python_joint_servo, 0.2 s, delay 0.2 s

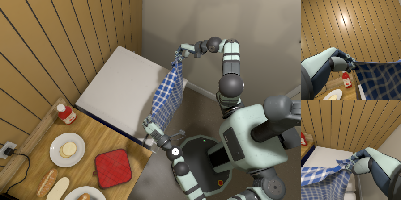R joints 155 -12 -114 133 -72 -22 26, 255 -465 452, 47 19 -86, 34 -94 -2, 0, tips 12 36 103, 18 48 105, 3 48 105, -11 44 103. L joints 90 15 96 100 9 20 -58, 479 -220 402, 4 -83 -55, -63 41 -66, 0, tips 12 -40 104, 21 -44 106, 4 -37 104, -11 -38 102. Torso joints 826. Camera 609 90 1417, -15 -36 -92, -96 28 5
right.servo_j([2.709, -0.214, -1.998, 2.320, -1.261, -0.383, 0.452])
right.gripper.move(0.000)
right.move_thumb(0.012, 0.036, 0.103)
right.move_index(0.018, 0.048, 0.105)
right.move_middle(0.003, 0.048, 0.105)
right.move_ring(-0.011, 0.044, 0.103)
left.servo_j([1.567, 0.256, 1.681, 1.747, 0.158, 0.346, -1.010])
left.gripper.move(0.000)
left.move_thumb(0.012, -0.040, 0.104)
left.move_index(0.021, -0.044, 0.106)
left.move_middle(0.004, -0.037, 0.104)
left.move_ring(-0.011, -0.038, 0.102)
torso.move(0.826)

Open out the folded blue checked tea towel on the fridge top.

right.servo_j([2.773, -0.077, -2.128, 2.350, -1.178, -0.467, 0.219])
right.move_thumb(0.015, 0.050, 0.097)
right.move_index(0.017, 0.039, 0.101)
right.move_middle(0.003, 0.043, 0.102)
right.move_ring(-0.011, 0.044, 0.102)
left.servo_j([1.620, 0.221, 1.707, 1.849, 0.243, 0.336, -0.920])
left.gripper.move(0.001)
left.move_thumb(0.015, -0.058, 0.096)
left.move_index(0.016, -0.028, 0.099)
left.move_middle(0.004, -0.034, 0.102)
left.move_ring(-0.011, -0.039, 0.102)
